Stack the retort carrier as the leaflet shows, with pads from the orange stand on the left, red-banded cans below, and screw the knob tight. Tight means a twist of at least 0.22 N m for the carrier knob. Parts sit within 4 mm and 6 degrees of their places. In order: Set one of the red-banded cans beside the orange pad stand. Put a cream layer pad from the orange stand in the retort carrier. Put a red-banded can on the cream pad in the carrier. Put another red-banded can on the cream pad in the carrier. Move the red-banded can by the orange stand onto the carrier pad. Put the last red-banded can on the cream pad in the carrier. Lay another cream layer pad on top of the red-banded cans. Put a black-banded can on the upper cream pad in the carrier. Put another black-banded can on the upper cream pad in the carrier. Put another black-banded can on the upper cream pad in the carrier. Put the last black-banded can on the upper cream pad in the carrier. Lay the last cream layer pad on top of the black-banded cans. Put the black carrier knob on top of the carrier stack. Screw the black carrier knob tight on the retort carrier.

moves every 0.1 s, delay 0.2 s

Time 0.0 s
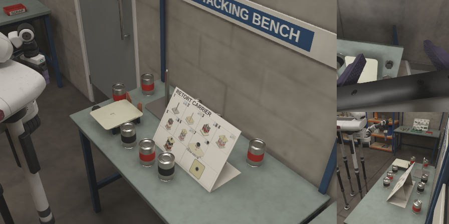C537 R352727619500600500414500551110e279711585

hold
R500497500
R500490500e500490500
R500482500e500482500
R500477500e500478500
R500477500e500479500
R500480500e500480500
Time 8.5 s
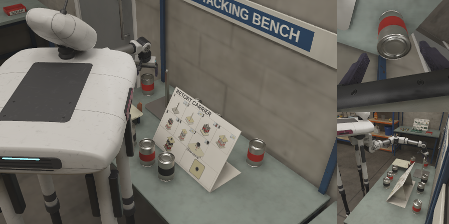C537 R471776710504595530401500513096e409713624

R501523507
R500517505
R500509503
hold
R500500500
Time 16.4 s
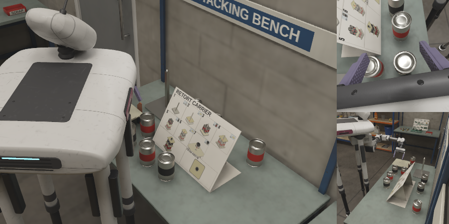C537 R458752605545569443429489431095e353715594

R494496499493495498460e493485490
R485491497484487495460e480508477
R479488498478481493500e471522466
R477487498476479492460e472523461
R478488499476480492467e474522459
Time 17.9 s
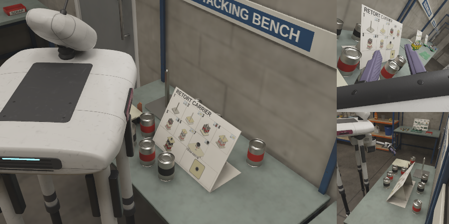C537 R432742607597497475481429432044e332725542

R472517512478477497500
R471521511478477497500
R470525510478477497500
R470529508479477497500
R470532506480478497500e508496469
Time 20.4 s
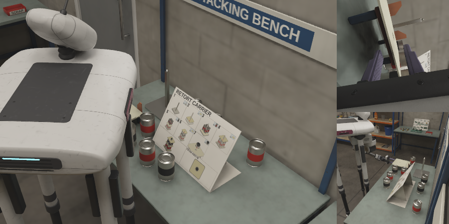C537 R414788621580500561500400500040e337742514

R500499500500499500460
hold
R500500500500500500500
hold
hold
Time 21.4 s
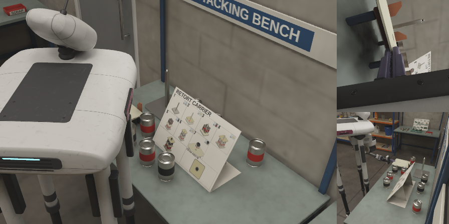C537 R415788622579500561500400500002e337743514

R499489499
R498477499
R498467501500502500500e493474502
R500461505500505500500e491469511
R507457513501509500500e489468526
R513457521501512500500
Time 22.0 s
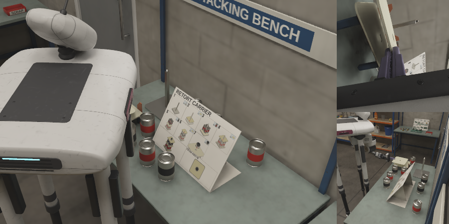C537 R414778622580500559500400500002e336737514

R518462527501515501500
R521468531501517501500
R524473535500518501500
R525476538500518501500
R525479540500518500500e516485573
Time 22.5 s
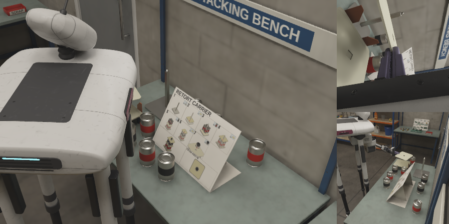C537 R423757635593501536502400499002e331720537

R525482540500518499500e523490571
R525484540499517499500e529495568
R525485540499516499500e534497563
R525483539499516499500e539500560
R526484538499516499500e544503555
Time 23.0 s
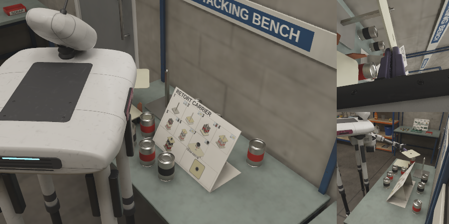C537 R435748655600501505501400499002e341713576

R525485536499514499500e548505552
R523487534500512499500
R517489527500507499500
R512492519500502500500
R505495510
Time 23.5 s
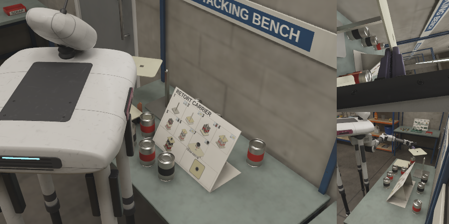C537 R449739676597500475500400500002e366714606

hold
hold
hold
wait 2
B500501499
B501504497
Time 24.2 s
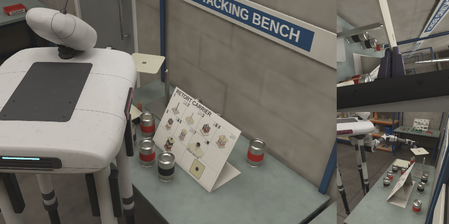C537 R451737680597500475500400500002e372715610

B503508493
B504512490
B505515486
R500500500 B507519483
B508523479
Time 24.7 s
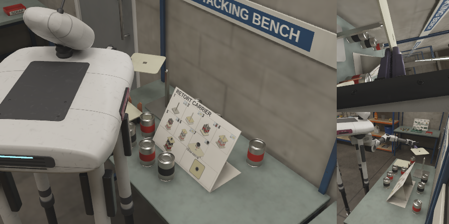C537 R452737680596500473500400500002e372715612

B509526476
B510529474
B511532471
B512535468
B514537466
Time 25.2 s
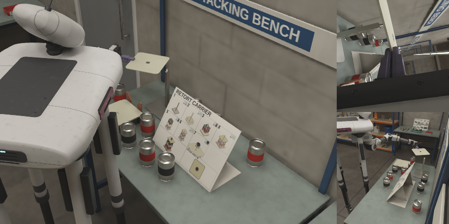C537 R457737683594500465500400500002e370715621

B514539465
B515541463
B515542462
B516543461
B516543460
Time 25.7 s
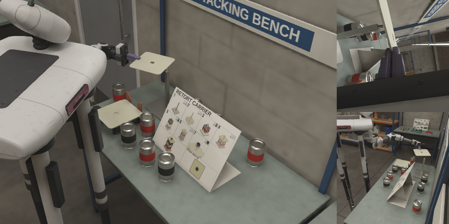C537 R464737685588500453500400500002e370715635

B516544460
B516544460
B516544460
B516543461
B515541462
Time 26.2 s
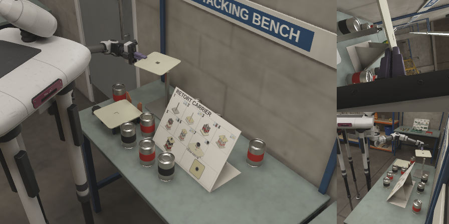C537 R472737686580500440500400500002e372715651

B514540464
B514538465
B513536467
B512534469
B511532472
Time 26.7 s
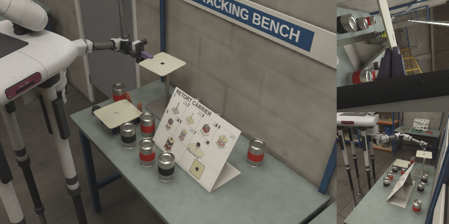C537 R480737687571500429500400500002e376715666

B510528474
B509525477
B507522480
B506518484
B505514487
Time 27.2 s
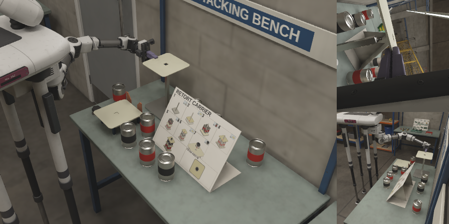C537 R485737686564500423500400500002e380715676

B504510491
B502507494
hold
hold
hold
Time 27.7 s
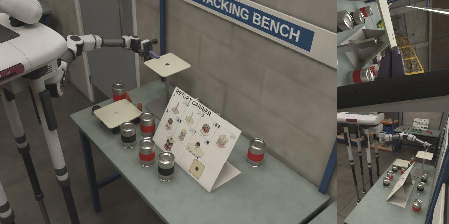C537 R487737686561500420500400500002e382715680

hold
hold
hold
R499504502
R498508505
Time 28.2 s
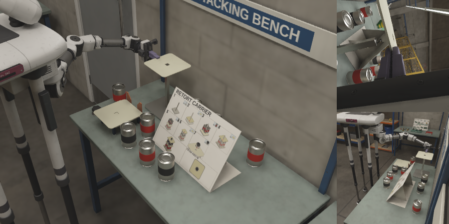C537 R487737686561500420500400500002e382715680

R499509504
R500508502
hold
R500501500
hold
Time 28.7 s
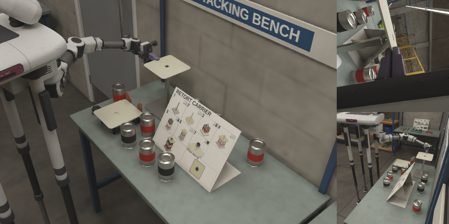C537 R487741688561500420500400500002e383718680

hold
R500506500
R500512500
R500514500499499500500
R500514500
R500512500
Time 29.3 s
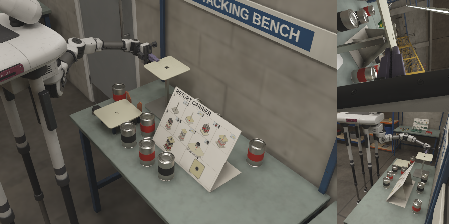C537 R487743688561500420500400500002e383719680

R500511500
R500510500
R500509500
R500505500
hold
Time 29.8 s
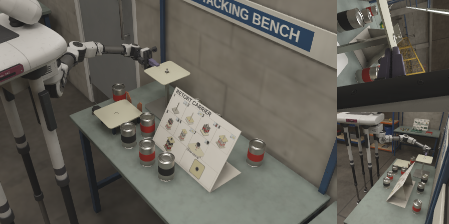C537 R487749688561499421500400501002e384724680

hold
R500511500
R500523500
R500529499501501501500e509512497
R500530500503500502500e509509498
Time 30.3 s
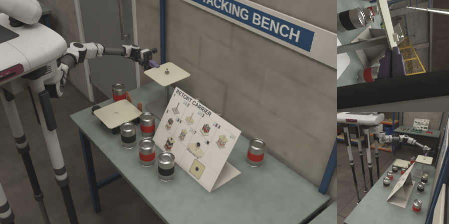C537 R487753688561500421500400501002e385725680

R500530500504500503500e507511497
R500531500504500503500e509511497
R500530500504500503500
R500530500504500503500
R500529500504500503500
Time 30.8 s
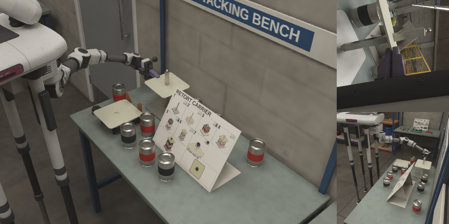C537 R487769688561505421504400496002e389732678

R501530499504500503500
R501530500504500503500
R500529500503500503500
R501524500503500502500
R500519500
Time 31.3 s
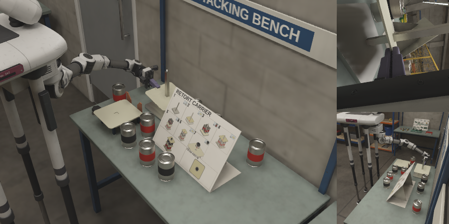C537 R487785687560514421509401489002e394739676

R500514500501500501500
R500511500501500501540
R500506500501500500540
R500502500500500500540
R500500500500500500535
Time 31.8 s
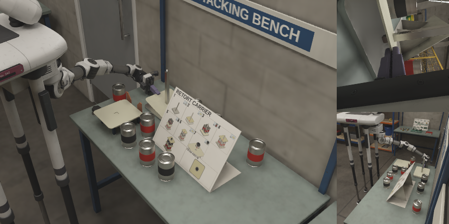C537 R487795688560518422512402486002e399744673

hold
hold
hold
hold
R494498508
R488495515
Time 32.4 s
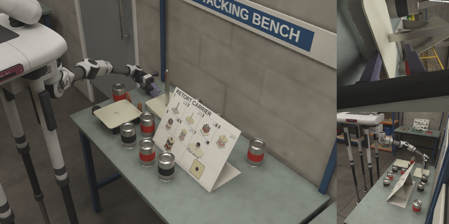C537 R487796687560519422512402485044e399744673

R489487514500500502500
R492479509499500505540
R489469507499500513540e483463516
R483464507499500522540
R475463508500501528540
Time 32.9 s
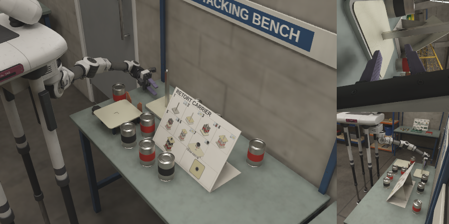C537 R483790693559520422515402486044e397741674

R469466508501502530540
R464467507503503530500e489454504
R460470504504504530500e490456500
R457475501506504530500e488459498
R457482498509504530500e486462496
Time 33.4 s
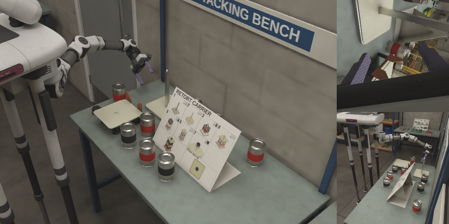C537 R469771697541547421559421484095e388714680

R458491495512503528500e483464495
R460500493516502526500e480468495
R464507493521502522500e474472494
R469511493524502517500e470476493
R476515493525501511500e470481493
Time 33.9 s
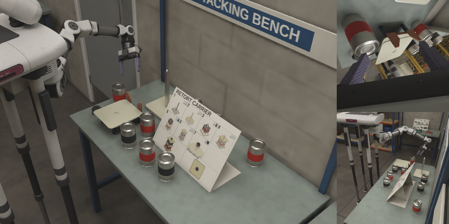C537 R446764695505574433590467470095e379693678

R482517494523501506500e472487494
R489517494517501502500e478498498
R495515495510500500500e484507501
R498510497504500500500e492507501
Re498504501
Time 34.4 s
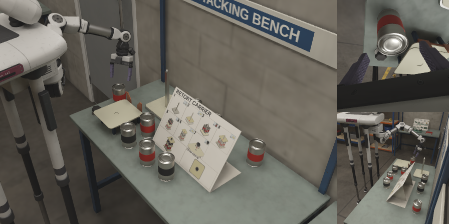C537 R434772691489594468592498462095e364685675

hold
hold
R498511497
R497522493
R496527492
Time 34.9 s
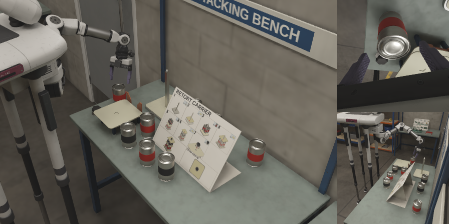C537 R434774690489595471593500462095e362687675

R497527491
R497523492
R498517494
R499510497
R500503500501500500500
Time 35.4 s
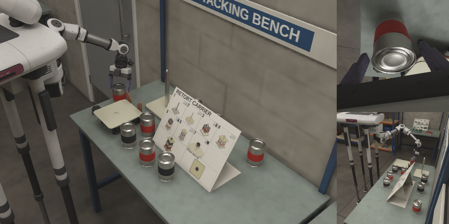C537 R432787686488595471592500462095e362693677

hold
R500499500500500500460
R500500500500500500460
R500500500500500500460
hold
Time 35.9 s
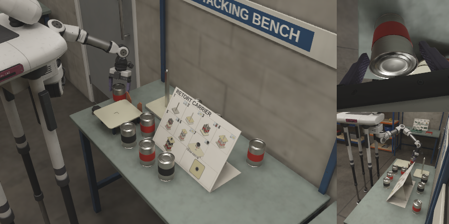C537 R432789686488595472593500462095e362694677

hold
R500500500500500500460
R500500500500500500490
R500500500500500500490
R500500500500500500490
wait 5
R500486500
R502472501
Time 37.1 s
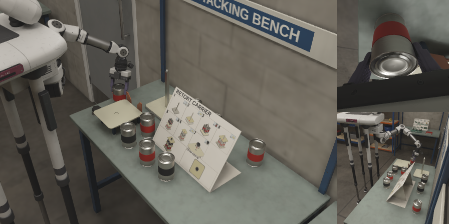C537 R432789686488595472592500462073e362694677

R508464503500499500500
R515462504500497499500e503492498
R528463508500495499500e511502502
R538467511500493499500
R546473512500491499500
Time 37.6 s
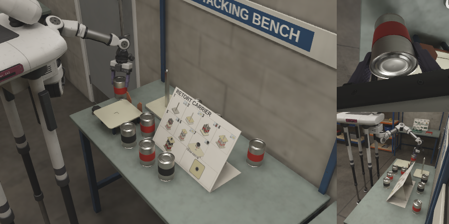C537 R434778686489595472593500463073e362688676

R550478511501490500500
R554484509501489500500
R555491506500489499500
R555499502500488499500
R555506499500487500500
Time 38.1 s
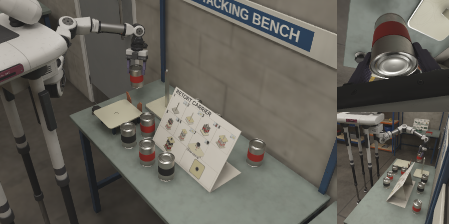C537 R460763692495595471598499480073e381690677

R554512496500487500500
R552517495500487500500
R546521494500488500500
R538525492500490501500
R524527492
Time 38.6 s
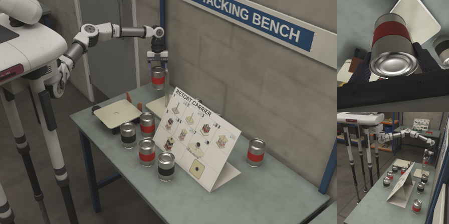C537 R489767692502595469600499503073e407699673

R511527491501497500500
R502524493
R499518494
R499510497
hold
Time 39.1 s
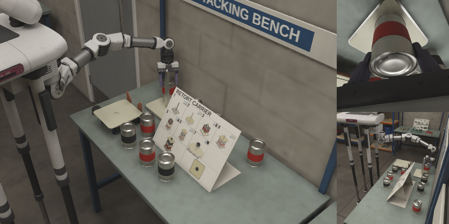C537 R501781687504595470599500514073e417708669

hold
R500498500
R500499499
R500501497
R499502496
R499502498
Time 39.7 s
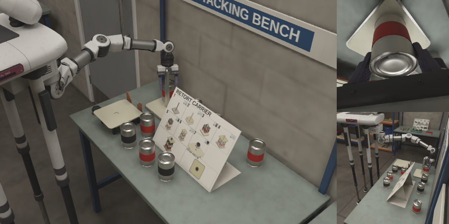C537 R501784686504595470599500514073e417710670

R499503500500500500523
hold
hold
hold
hold
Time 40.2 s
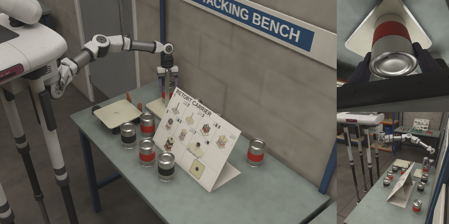C537 R500786685504595470599500514073e417710670

hold
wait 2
R500487504
R499474507
R494466508499500500500
R487465506496500500500
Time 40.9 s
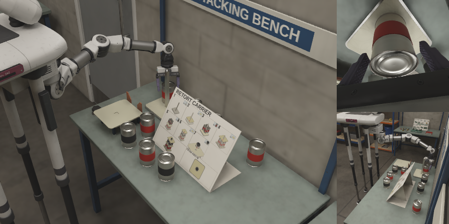C537 R500785685504595470599500513096e417709670

R478463501492500501500
R469463494489500501500
R461466485486502502500
R457471477484505502500
R459480468484509502500
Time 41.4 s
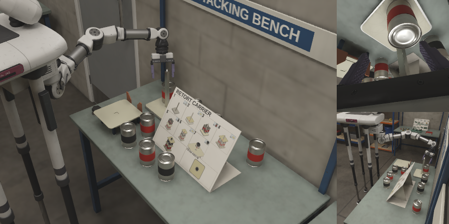C537 R491764687504592461599502514096e408701673

R461488461484513502500e472498507
R464495456485518501500e479501505
R468500453487522499500
R473506450489526498500
R476509449491528497500
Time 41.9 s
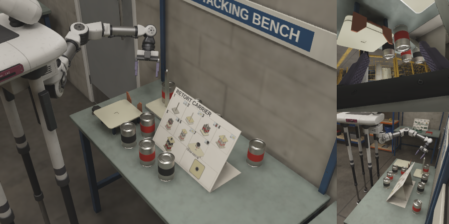C537 R470755670491578438600506493096e391698677

R478510450493530496500
R480510452495531495500
R485513454498531494500
R489514456501530493500
R494514458505529491500
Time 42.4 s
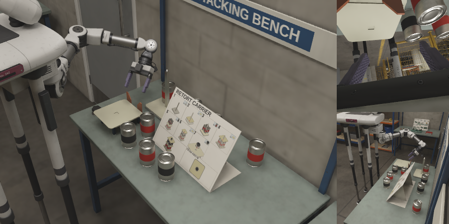C537 R457759644463571440583496444096e390702678

R498514459507528489500
R504514460509527487500
R509513460511524484500
R515512458512521481500
R519510456511519478500
